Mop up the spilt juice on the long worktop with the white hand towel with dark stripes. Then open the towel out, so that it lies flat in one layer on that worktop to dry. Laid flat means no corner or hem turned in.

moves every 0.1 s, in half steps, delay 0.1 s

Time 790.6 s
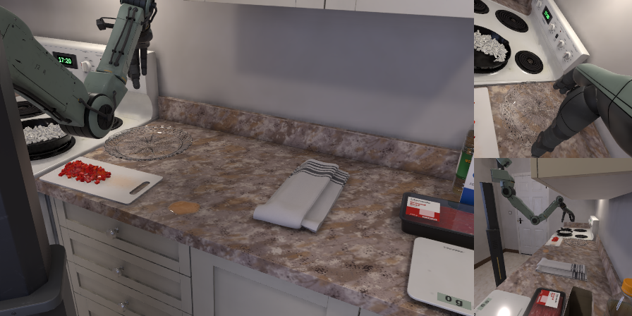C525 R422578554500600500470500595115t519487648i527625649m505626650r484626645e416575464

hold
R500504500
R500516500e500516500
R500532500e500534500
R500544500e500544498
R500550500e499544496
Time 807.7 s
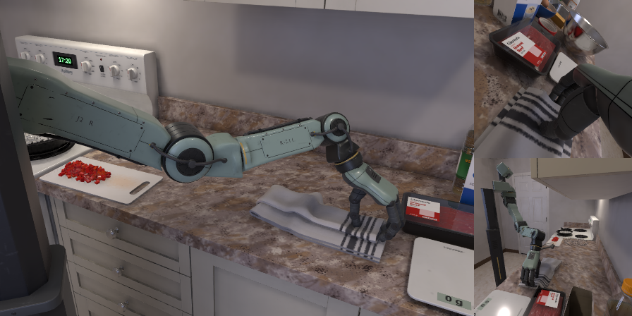C525 R582639453500600500589500454045t519524649i527587650m505588650r484588646e474582430

Rt500505500i500495500
Rt500505500i500495500m500495500r500494500
Rt500505500i500495500m500495500r500494500
Rt500506500i500494500m500495500r500494500
Rt500506500i500494500m500495500r500494500
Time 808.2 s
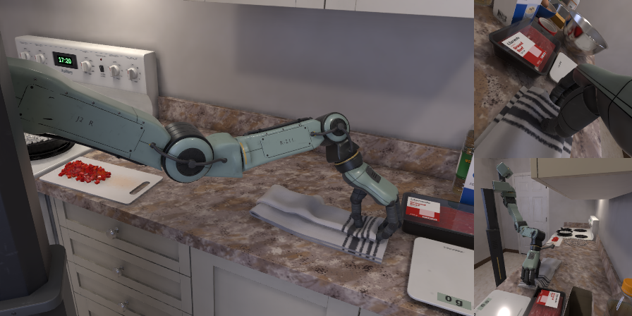C525 R582639453500600500589500454032t519529649i527579650m505581650r484578646e474582430

Rt500507500i500494500m500495500r500494500
Rt500507499i500494500m500495500r500494500
Rt500507499i500494500m500495500r500494500
Rt500507499i500494499m500495500r500494500
Ri500494500m500495500r500494500
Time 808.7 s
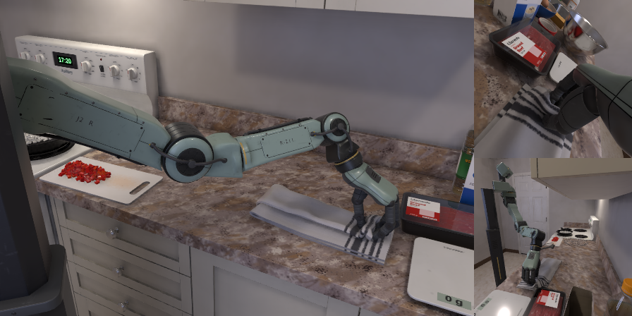C525 R582639453500600500589500454016t519537649i527570650m505573650r484570646e474582430

Rt500505500i500494500m500495500r500494500
Rt500505500i500495500m500495500r500494500
Rt500506500i500493499m500495500r500494499
Rt500503499i500492499m500494500r500494499
Rm500494500
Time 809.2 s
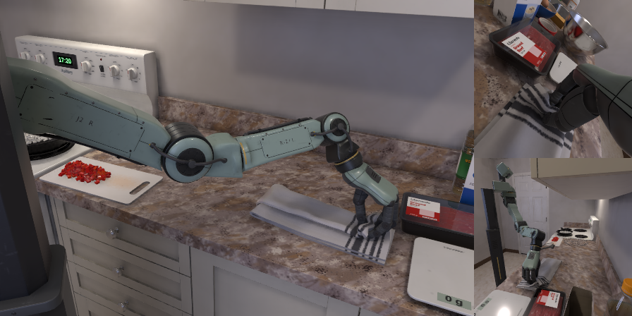C525 R582639453500600500589500454009t519538650i527565651m505567651r484560645e474582430

Ri500497499m500494500r500498500
Ri500498499m500493499
Rt501512497i500492497m500497498
Rt502528492i499485494m501494496
Rt504541484i498478490m501491494
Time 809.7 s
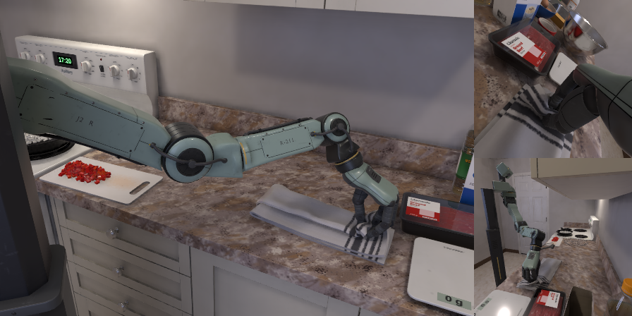C525 R582639453500600500589500454006t519536650i528559650m505562650r484559645e474582430

Rt505544481i498477489m501489494
hold
R500500500
Rt505541482
hold
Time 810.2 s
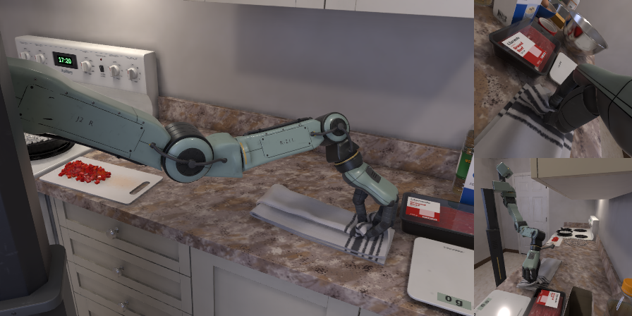C525 R582639453500600500589500454003t519539649i527561650m505561650r484559645e474582430

R500498500t505541482
R496484503
R491470506
R488458509500498500500
R486450511t505541482
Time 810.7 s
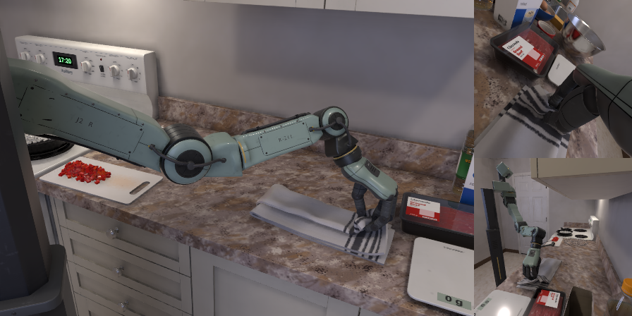C525 R581634454500600500589499454003t519540649i527562651m505562650r484559645e473583430

R486448511500496502500
R486452511
R488458509500498500500m502489494
R489466508500498500500
R495482503
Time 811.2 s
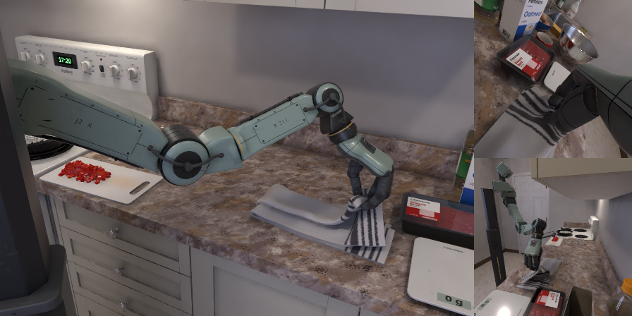C525 R577621457500600500590500457003t519540649i527562651m506562650r484559645e472584431

R498494500
hold
hold
hold
R500498500
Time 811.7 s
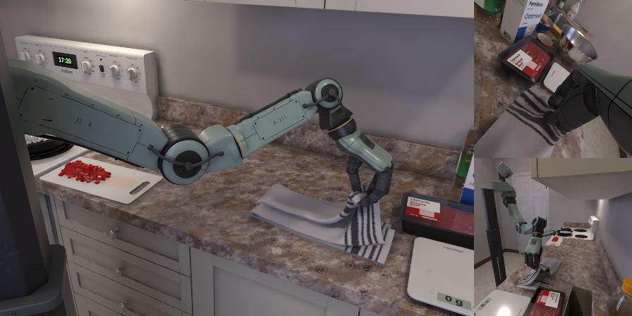C525 R577621457500600500590500457003t520540649i527562651m507562650r484559645e472584432

hold
hold
R491490508500500498500
R477478519499498496500
R460460533496496493500
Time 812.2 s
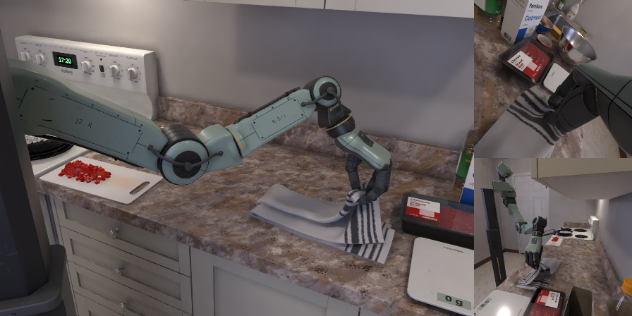C525 R575618459502600500590498457003t520540649i527562651m507562650r484559645e470585433

R446444546494496491500
R436434556494496489500
R431434562495496487500
R428436564495494487500
R424440565494494489500
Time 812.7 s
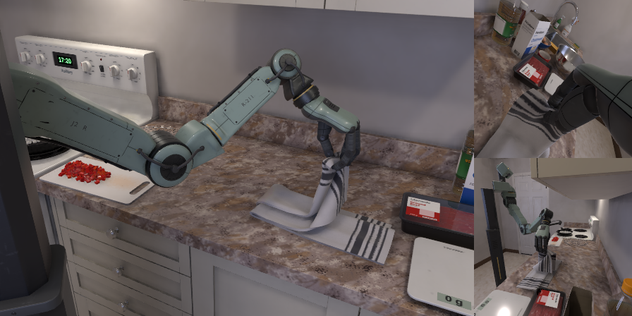C525 R559601474514599495591485462003t520541649i527562651m507562650r484559645e460591442

R419446570494496489500
R414452575494496491500
R410458578494496491500
R411466580496496491500
R409476581496496491500
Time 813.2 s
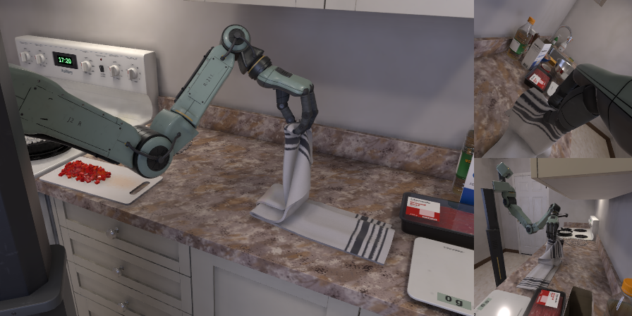C525 R536588495524597492590474466003t520541649i527563651m507563650r484559645e447592455

R407486581496498491500
R407502583496496493500
R407516583497496496500
R410530578498496498500
R414538575500494498500
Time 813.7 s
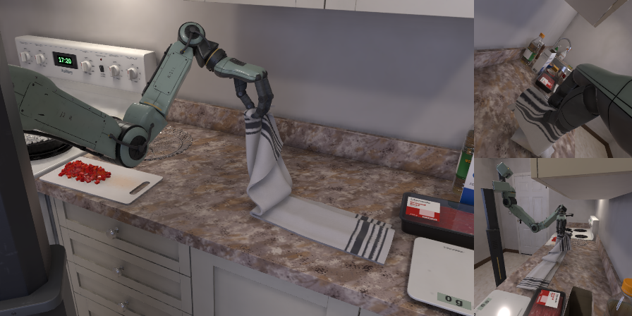C525 R511590518531595489590468470003t520541649i527563651m507563650r484559645e431592465

R417548573500494498500
R419552570500494498500
R429552562
R441550551500496502500
R452550543503496504500
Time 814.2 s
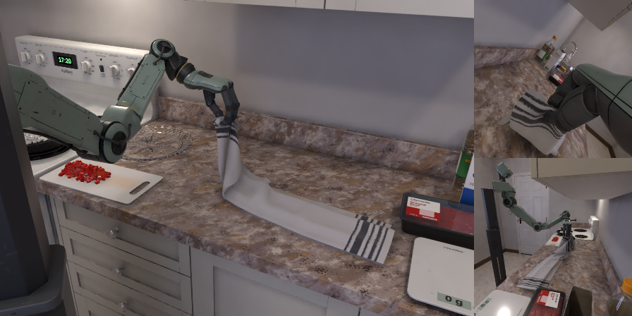C525 R491604537532594490590466474003t520541649i527563651m507563650r484559645e419593470

R457552538503498505500
R460554535501498506500
R462556535501496506500
R460558535501496506500
R462558535503498505500
